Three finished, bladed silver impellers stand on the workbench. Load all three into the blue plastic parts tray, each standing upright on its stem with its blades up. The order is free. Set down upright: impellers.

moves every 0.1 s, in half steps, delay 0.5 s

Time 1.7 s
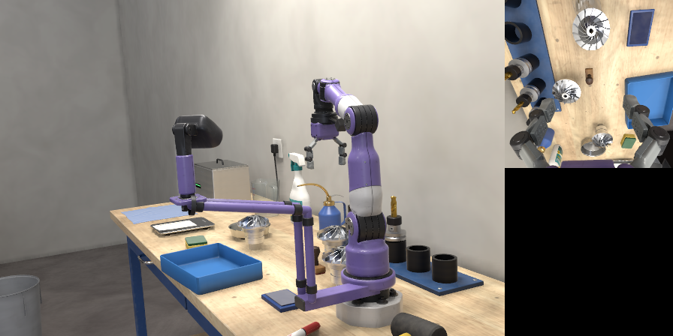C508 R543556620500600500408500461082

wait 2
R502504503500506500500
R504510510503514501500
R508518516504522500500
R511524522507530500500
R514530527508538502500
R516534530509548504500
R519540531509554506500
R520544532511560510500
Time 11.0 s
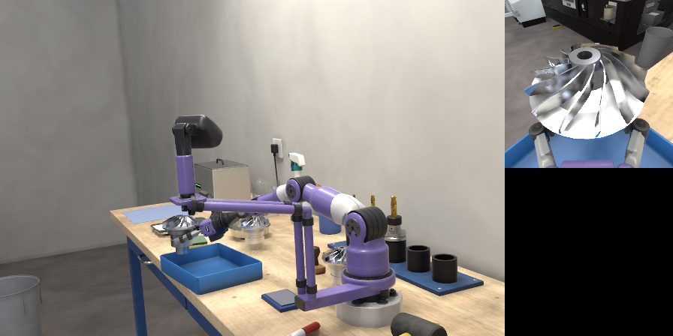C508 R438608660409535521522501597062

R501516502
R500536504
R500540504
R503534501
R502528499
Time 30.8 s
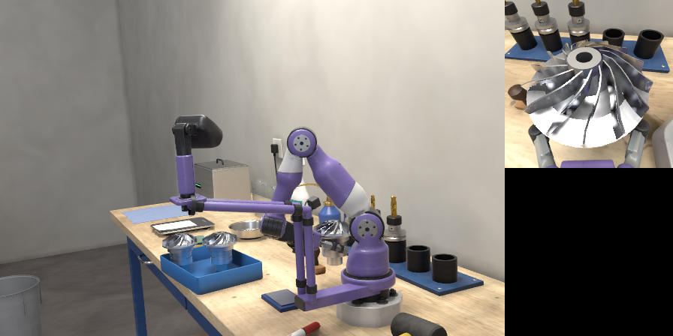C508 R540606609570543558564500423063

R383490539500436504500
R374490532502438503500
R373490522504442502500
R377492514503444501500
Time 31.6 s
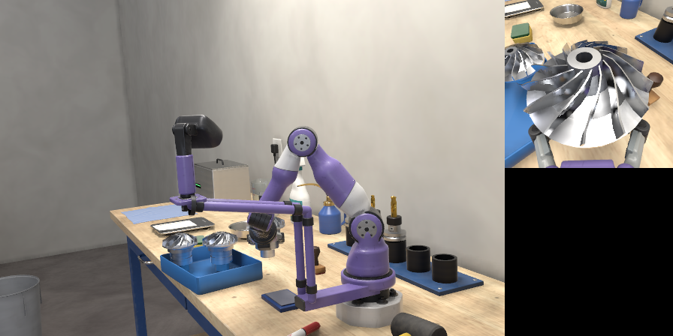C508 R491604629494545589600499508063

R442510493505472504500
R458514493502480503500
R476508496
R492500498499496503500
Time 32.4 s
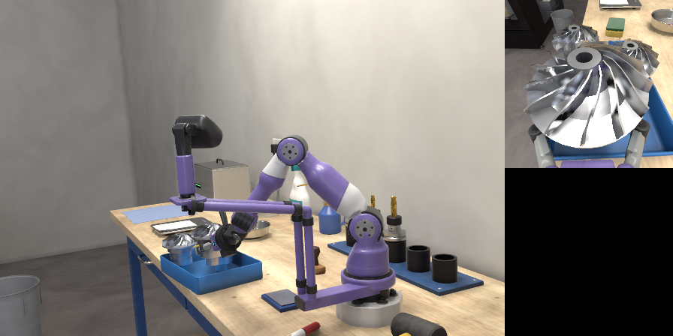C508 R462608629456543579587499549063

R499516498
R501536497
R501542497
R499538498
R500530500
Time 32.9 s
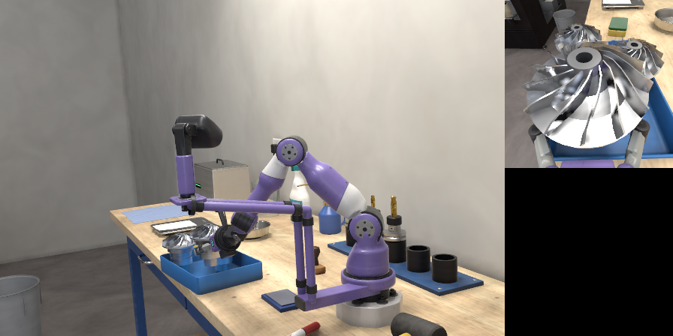C508 R462608629455543578587500550063

R502522499
R502516499
R500514500500500500519
hold
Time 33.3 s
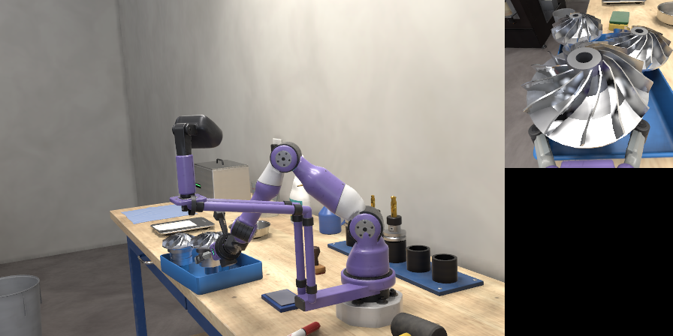C508 R462616629455542579587500550063

hold
hold
R502502499
hold
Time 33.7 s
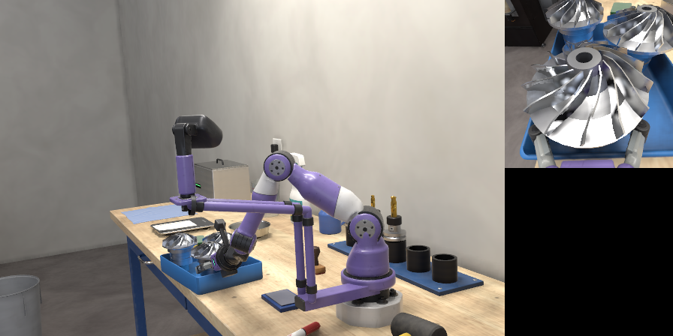C508 R462621629455542578587500550063

hold
hold
R507494489496500498500
R513486476490500495500
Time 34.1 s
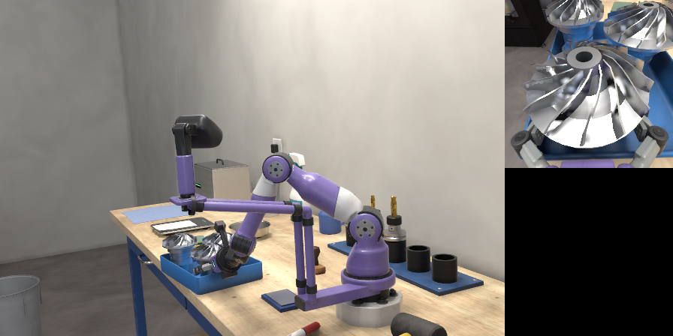C508 R462621629455542579587500550082

R519480465486500492500
R523476460482500490500
R531476451477500486500
R536474443473500483500
R531468448476498484500
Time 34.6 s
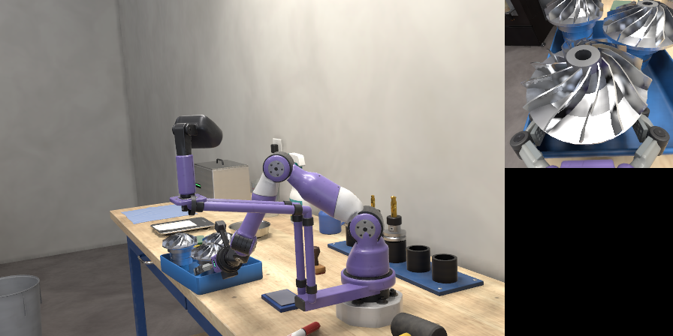C508 R464620626456546577587500550082

R524460459483498487500
R509446480495500496500
R496436500504500502500
R494438509508500505500
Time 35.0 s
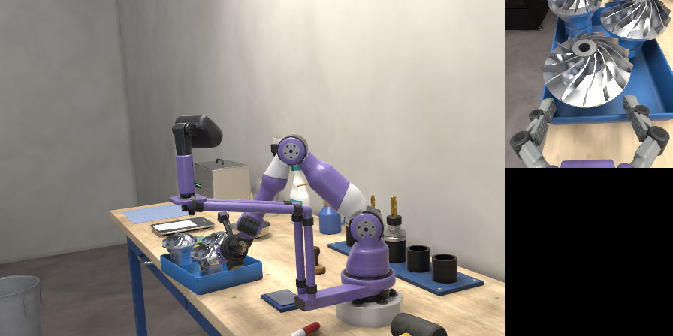C508 R469615617460559570587500550082

R496448509509502506500
R499470505
hold
hold
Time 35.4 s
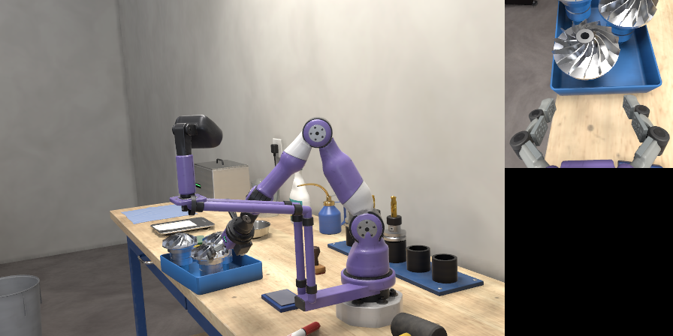C508 R473605610463567564586500550082

hold
hold
hold
hold
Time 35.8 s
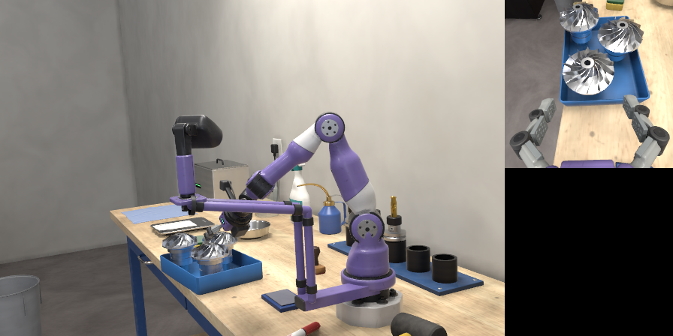C508 R473595611461563567587500550082

hold
hold
hold
hold
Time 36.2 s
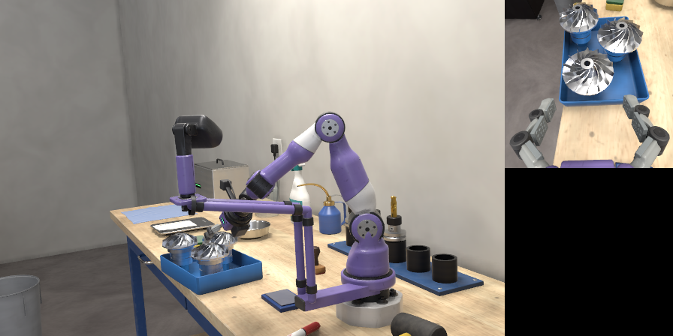C508 R472596611461563567587500550082

hold
hold
hold
hold
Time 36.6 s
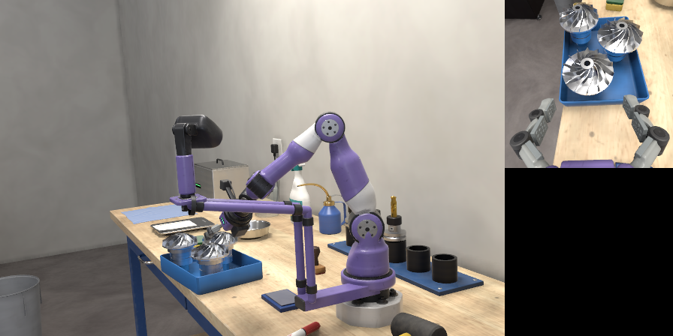C508 R472596611461563567587500550082

done
